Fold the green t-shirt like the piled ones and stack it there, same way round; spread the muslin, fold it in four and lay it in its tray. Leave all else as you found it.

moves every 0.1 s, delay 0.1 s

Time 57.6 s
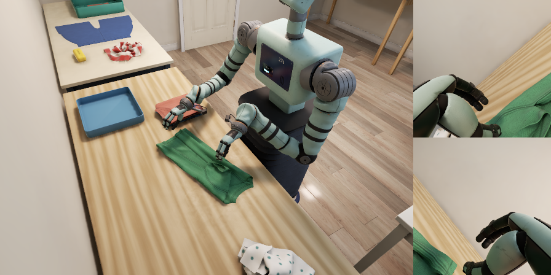C544 R462688464459578452452437439033t513516604i518562605m503562605e520681567 L516687422475590463553545572033t513484604i518438605m503438605e601690428

R503493511506488498500 L485494505502514497500
R504493512506487497500 L483493506502516497500
R504492513506486497500 L481493506502517497500
R504492512507485497500 L481493506502517497500e484492479
R504493511507485496500 L481494507502517497500e484491478
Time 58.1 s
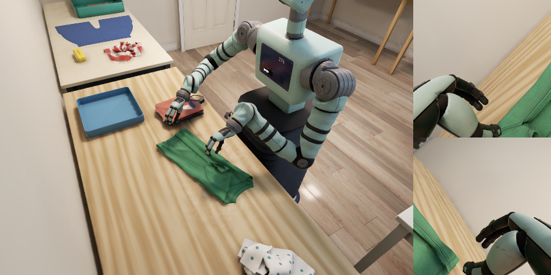C544 R464685471474584453466446423033t513516604i518562605m503562605e501660581 L506684425472592474574538555034t513484604i518438605m503437605e594687419

R504494510507485496500 L480495507503518497500e483490479
R504494509507485497500 L480495508503518497500e483489480
R504494507506485496500 L480495509503517497500e483487481
R503495506506486496500 L482496508502516497500e483487482
R500496506506489498500e481453489 L483496507502515498500e485487483
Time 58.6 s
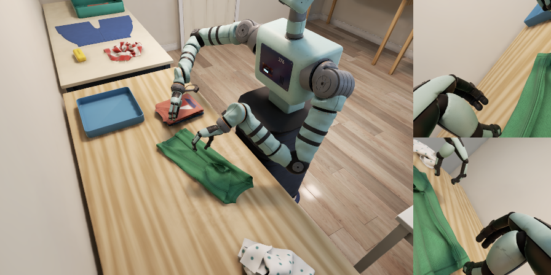C544 R466683476491591459487459410033t513516604i518562605m503562605e485628582 L494682430471595487590531530034t513484604i518438605m503437605e585681409

R501496504506489499500e493484493 L483497508503515498500e484486484
R505496501506487498500 L481497510503516497500
R506497501506486499500 L480498511502517496500
R505497501506485501500 L479498512500517496500
R505498500506486502500 L478498512499516496500
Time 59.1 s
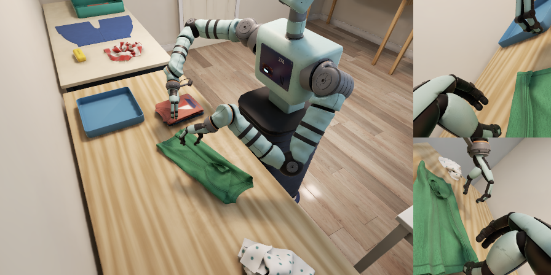C544 R467683479501595469509469405033t513516604i518562605m503562605e483626580 L483682436476597498597524502034t513484604i518438605m503437605e574672402

R505498500506486502500 L478499512499516495500
R504498500507486502500 L478499514499516495500
R504498500507486502500 L478499515499516495500
R504499500506487502500 L477499515499516495500
R504499500506487503500 L477499516498517496500
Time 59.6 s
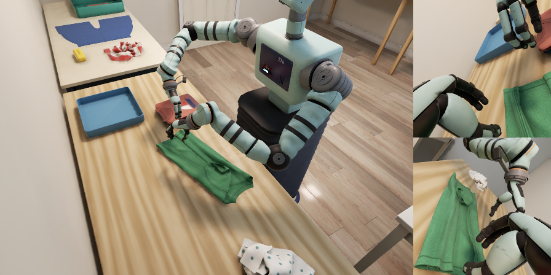C544 R469683479504598481536481408033t513516604i518562605m503562605e480626574 L470682443485599501595514472034t513484604i518438605m503437605e559661402

R504499500507487503500 L477500517498516496500
R504499499506487502500 L478501517499515495500
R503499498506487502500 L479501517499515495500
R504499498505489502500 L481501515498513496500
R503499499504491502500e494496486 L484500513498511497500
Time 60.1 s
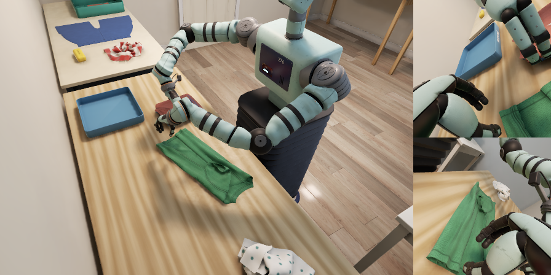C544 R470683479502600493558493419033t513516604i518562605m503562605e477626566 L457683452495600501583505445034t513484604i518438605m503437605e544649412

R503499499504492501500 L487500512499510498500
R502499499504493501500 L490500510499508499500
R502499499503494501500 L492499507499506499500
R502499499502496501500 L495499505500504499500
R502499499501498501500 L498499503500502499500
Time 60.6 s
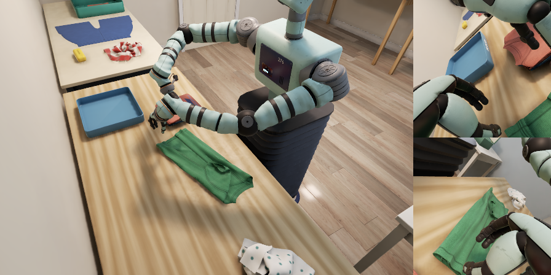C544 R471684479501600499569499427033t513516604i518562605m503562605e475624562 L450684457500600500573500432034t513484604i518438605m503437605e536641423

L500498502499501500500
hold
hold
hold
hold
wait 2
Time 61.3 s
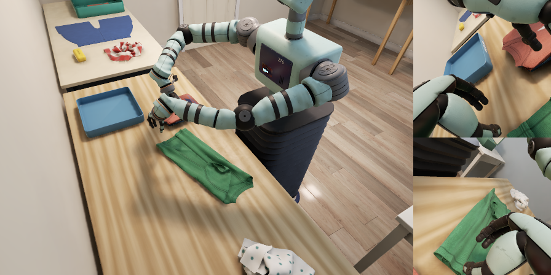C544 R471684479500600500569500428033t513516604i518562605m503562605e475624561 L449684458500600499572499431034t513484604i518438605m503437605e535640424

R502498499 L503498499
hold
hold
hold
R501502499e500509498 L502501500
R501509499e501525499 L502509500e499514504
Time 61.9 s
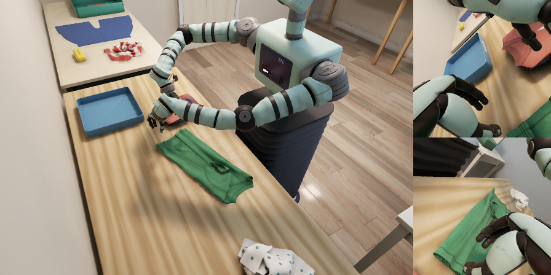C544 R471684479500600500569500428033t513516604i518562605m503562605e475626561 L449685458500600499572499431034t513484604i518438605m503437605e536640424

R501517500e500538500 L502518500501500499500e498527504
R501522500e499541500 L501523500e497533501
R501522499501500500500e498538500 L501521499e497534497
R501516499e497532500 L502515499e498532496
R502508500e498523501 L502507499499500501500e498523497
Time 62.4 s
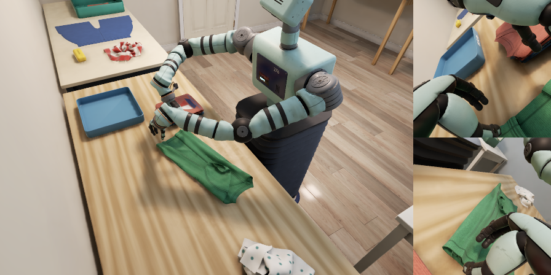C544 R471696479500600501569500428033t513516604i518562605m503562605e475646562 L449697458501600500572499431034t513484604i518438605m503437605e535658424

R502499500e499511500 L502499500e498509499
R502496500499500500500 L503495500500500501500e499499501
L503497500
hold
hold
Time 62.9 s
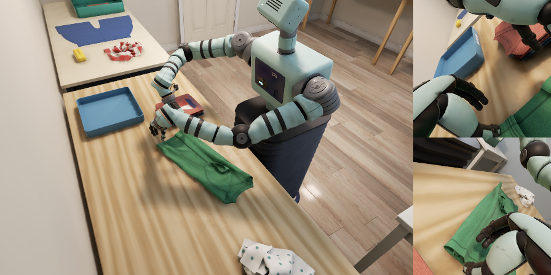C544 R471696479500600500569500428033t513516604i518562605m503562605e475648563 L449696458500600499572500431034t513484604i518438605m503437605e535661423

R500502500 L501501499
R501504500 L501504499
R502507500500499501500 L502507500
R501510500 L502509500
R501512500 L502511499
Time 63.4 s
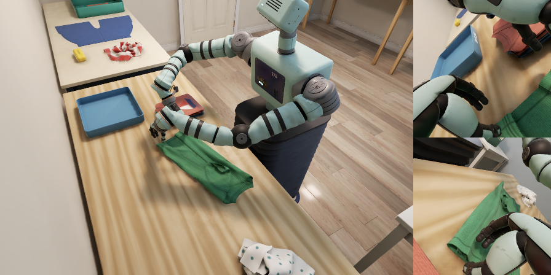C544 R471700479500600500570500429033t513516604i518562605m503562605e475650562 L449700458500600499572500431034t513484604i518438605m503437605e535662424

R501512500 L502511499
R501511499 L502511500e499498500
R501510499 L502510500e498497499
R501508500 L501507499
R501505500 L502505499
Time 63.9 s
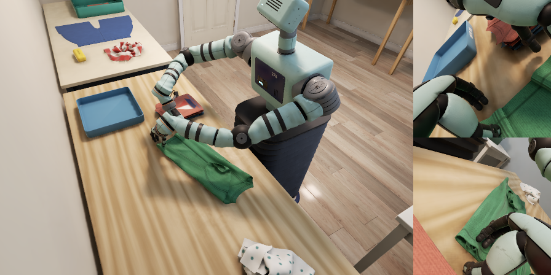C544 R470706479500600500570500429033t513516604i518562605m503562605e476654562 L449707458500600499572499431034t513484604i518438605m503437605e535662424

R501502500
Rm500500501
Rm500501501 L501500499
hold
hold
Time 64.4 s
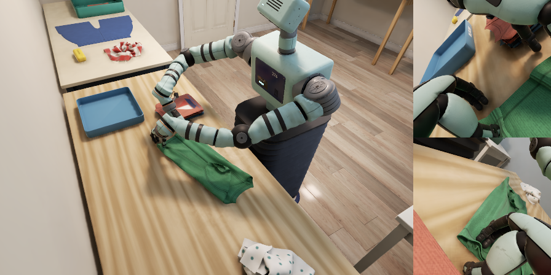C544 R471707479500600499570500429033t513516604i518562605m503562605e476654561 L449707458500600499572499431034t513484604i518438605m503437605e535662424

hold
R501501500
L502501499
hold
hold
R501502500m500502501 L501501500501500500500t500501501
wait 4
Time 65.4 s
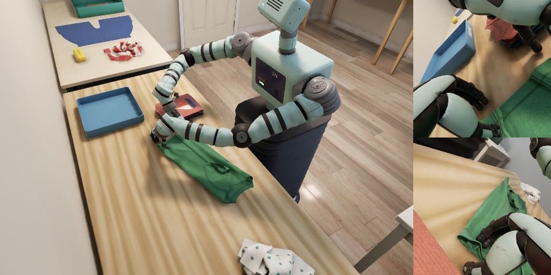C544 R471707479500600499570499428033t513516604i518562605m503562605e477654561 L449707458500600500572500431034t512484605i518438605m503437605e535662424

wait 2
Rt500504500i500496500m500496500 Lt500494500i500505500m500505500
R501501500
Rt500504500i500496500m500495500 L502501499t500494500i500505500m500506500
Rt500504500i500496500m500495500 Lt500493499i500505500m500506500
Ri500496500 Lt500493499i500505500m500506500
Rt500503500i500496500m500496500 Li500505500m500506500
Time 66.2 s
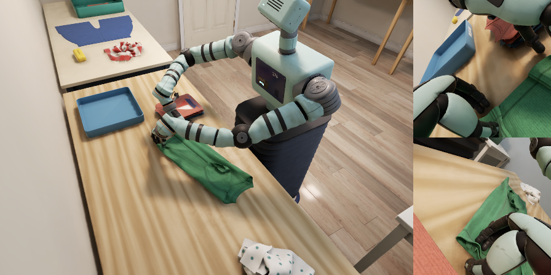C544 R471707478500600499570499429022t513522604i517557605m503556605e477654561 L449707458500600500572500431020t512478605i518445605m503446606e535662424

Rt500503500i500496500m500496500 Lt500495500i500505500m500506500
Rt500503500i500496500m500496500 Lt500495500i500505500m500506500
Rt500503500i500496500m500496500 Lt500495500i500505500m500506500
Rt500504500i500496500m500496500 Lt501494500i500505500m500506500
Ri500496500m500496500 Lt501493500i500505500m500506500
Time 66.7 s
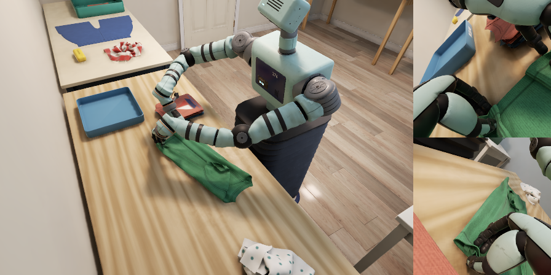C544 R471707478500600499570500429012t513526604i517552605m503551605e477654561 L449707458500600500572500431008t512474605i518453606m503454606e535662424

Rt499504500i500496500m500496500 L501502500t501498499i500506499m500507499
Rt499504500i500496500m500496500 L501502500i500506499m500507499
R500502501t500504500i500495500m500495500 Li500506499
Rt500504500i500495500m500495500 Li500505499
Rt500505500i500495500m500495500 Lt501491498m501504498
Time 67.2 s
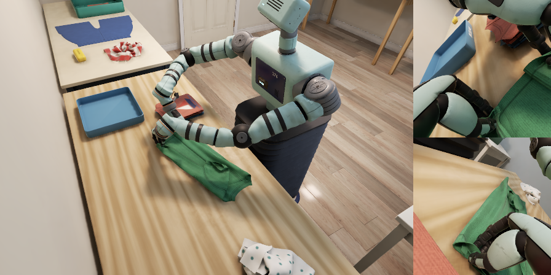C544 R471707478500600499570500429002t513531605i517546605m503545605e477654561 L449707458500600500572500431003t512475605i518458605m503460606e535662424

Rt500505500i500495500m500495500 Lt503474490i498514493m501509494
Rt500506500i500494499m500494500 Lt505461480i497523486m502514491
Rt500507499i500497499m500499499 Lt506460476i497525484m501515490
Rt502521492i499487495m501493496
R499502501501500500500t505537481i497477488m501487493 Li497526483
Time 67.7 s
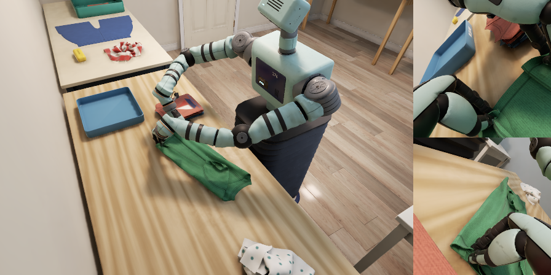C544 R471707479500600499570500429000t512531606i518543606m503542605e476654561 L449707458500600500572500431000t512469604i517460605m504463605e535662424

R500501501t508545469i496470481m502483490 Lt507462476
Rt508544470
R501502501i496475483 Lt507461475
hold
Rm502484491 L501502499i496527482
hold
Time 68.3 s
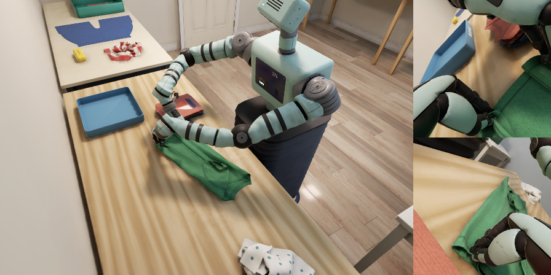C544 R471707479500600500570500429000t511534605i518538604m503541605e476654561 L449707458500600500572500431000t512468604i518460605m504463605e535662424

L502501499
hold
R501502500
hold
L501502499
hold
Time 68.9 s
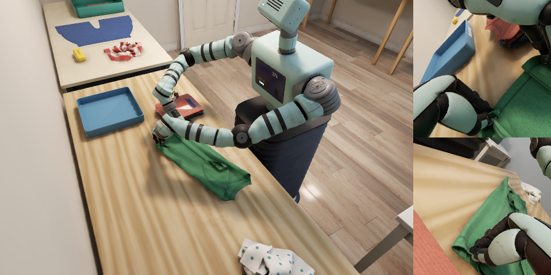C544 R471707479500600500570500429000t511534605i518538604m503541605e476654561 L449707458500600500572500431000t512468604i518460605m504463605e535662424

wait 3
L502501499
hold
hold
R501500500 L502498499
R501496500501500500500 L502495499
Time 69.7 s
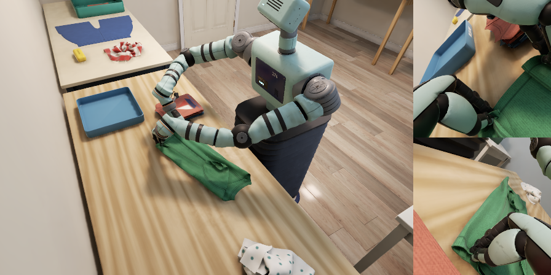C544 R471707479500600500570500429000t511534605i518538604m503541605e476654561 L449707458500600500572500431000t512468604i518460605m504463605e535662424

R501489499 L502488499501500501500
R502481499501500501500 L503481498501500502500
R504477498t509543471 L505477497501501502500
R506476496501500501500 L506475497502501502500
R506476495m502483490 L506476495
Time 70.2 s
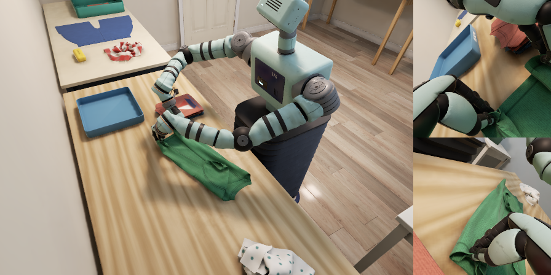C544 R471699478499600501570502429000t511536605i518538604m503541606e475649561 L450699457498600502572503430000t512468604i518460605m504463605e537662419

R506476494501500501500t509542472 L506477494502500501500
R507477493 L507477493502500501500
R508478492501500500500 L508477493502500502500e502495485
R508479492501500500500 L509479492e502492481
R508481492501500501500 L509481492501500501500e501490481
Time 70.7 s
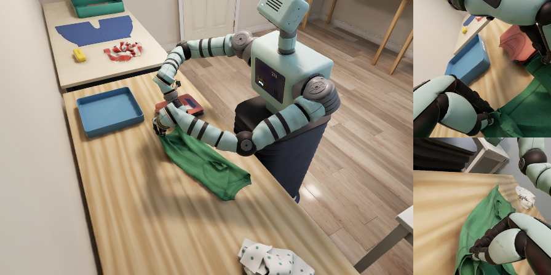C544 R474687475497600503570504429000t510536605i518538604m503541606e472642559 L453687454495600504572507431000t512468604i518460605m504463605e538661411

R507487494 L507486494e501491485
R505492497 L504492496501501500500e500493491
R503495499 L502496498e500496496
L502497500501500500500
hold
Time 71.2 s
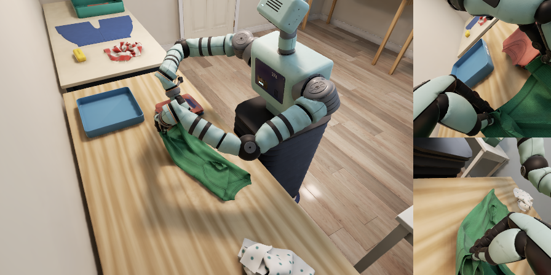C544 R477682473496600504570505429000t510536605i518538604m503541606e471640557 L455682452494600506571508430000t512468604i518460605m504463605e539658406

hold
R501499499
hold
hold
R501499501 L500500501
R499500502 L499502503499500500500
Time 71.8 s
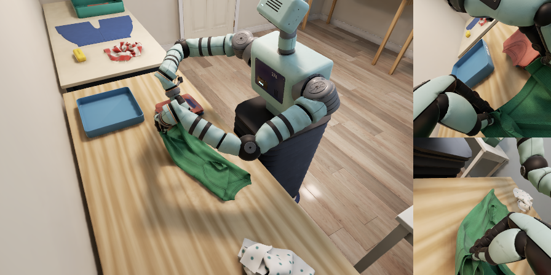C544 R476682473497600504570505429000t510536605i518538604m503541606e471640558 L455682452494600506571508431000t512468604i518460605m504463605e539658406

R497506505 L497507505499500499500
R495513507499500500500 L495513506499500499500
R494517507 L495516507499500499500
R494518507500500499500 L495518508499500499500
R496519506500500499500 L495519506498499499500
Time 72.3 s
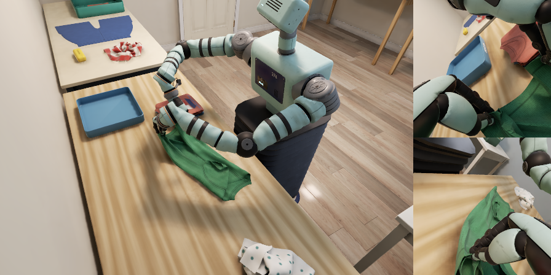C544 R473689476497600503570504429000t510536605i518538604m503541606e473645560 L452689455496600504572506430000t512468604i518460605m504463605e537658412

R496520505499500500500 L497519505498499499500
R497520505499500500500 L498520504498500499500
R498520504499500499500 L498520504499500499500
R499519502 L499519503499500499500
R500517502 L500517501
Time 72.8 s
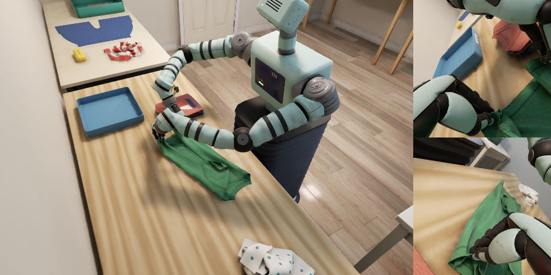C544 R471701478500600501570501429000t510536605i518538604m503541606e475651561 L449701458499600502572502431000t512468604i518460605m504463605e535660419

R500512501 L501511501499500500500
R501506500499500500500 L502506500
R502502500 L502502500
hold
hold
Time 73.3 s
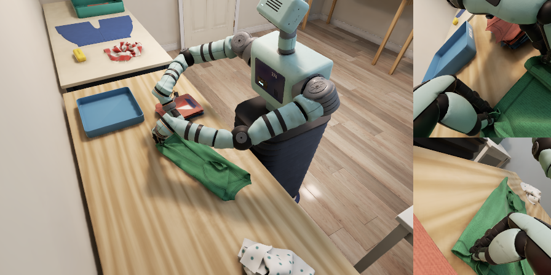C544 R471706479500600500570500429000t510536605i518538604m503541606e476654562 L449706458499600500572501431000t512468604i518460605m504463605e535660421

Lt506462477i496526483m502513491
Rt506529484i498486492m501492494 Lt504472485i498516490m501504495
Rt503502497i500507500m500510499 Lt501496498i500494500m500486501
Rt502482500i501524502m501522501 Lt500516502i500478501m500475501
Rt503477500i500525501m501518499 Lt500521501i500479500
Rt503475500i499524499m502517499 Lt500521501i499480499m501484499
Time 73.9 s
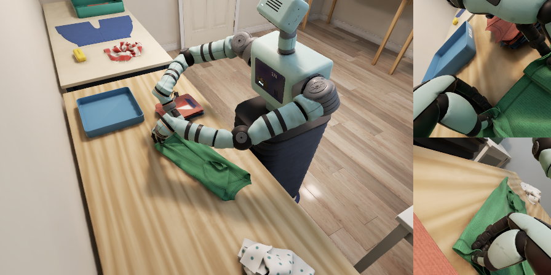C544 R471706479500600500570500429020t512524604i518556606m503558606e476654562 L449707458500600500572501431021t512477604i518443606m503442606e535660421

Rt501489500i499509499m501511498 Lt500513499i500492499m500494499
Rt500497500i500502500m500504500 Lt501508500i500498500
Rt500502501i500498501m499498501
R501498499t500502500 Lt501502500
L502497499t500499500
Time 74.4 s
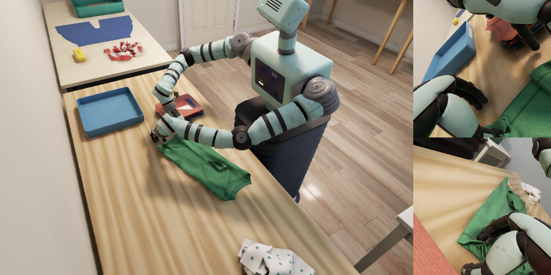C544 R471706479500600500570500429038t513514605i518564605m503565605e476654561 L449706458500600500572501431042t513490604i518436605m503436605e535660421

R501497500i500499500m500499500 Lt500498500
L502497500t500496500
R501497500 L502496500
R502496500 L502496500t500497500
R502495499 L501495500
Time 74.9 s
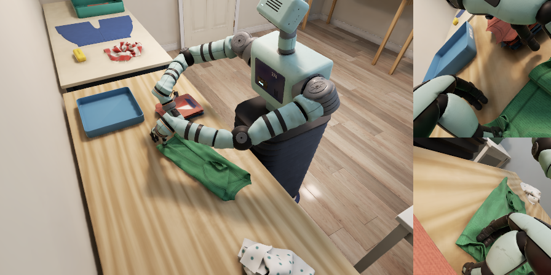C544 R471705479500600500570500429036t513515604i517564605m503564605e476653562 L449706458500600500572501431038t513486604i518436605m503436605e535660420

R501494499 L501493500
R501492500 L502491500
R502490500 L502490499
R502489499 L502490499
R501490499 L502489500
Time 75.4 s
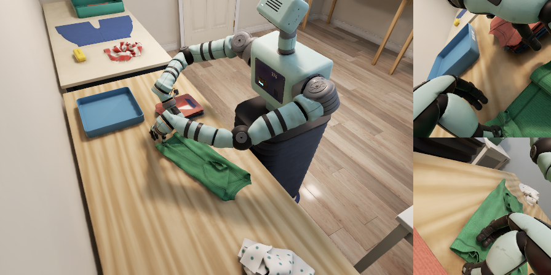C544 R471701479500600500570500429036t513515604i517564605m503564605e475651562 L449702458499600500572501431037t513486604i518436605m503436605e535659419

R501492500 L502491500
R501493500 L502493499
hold
hold
hold
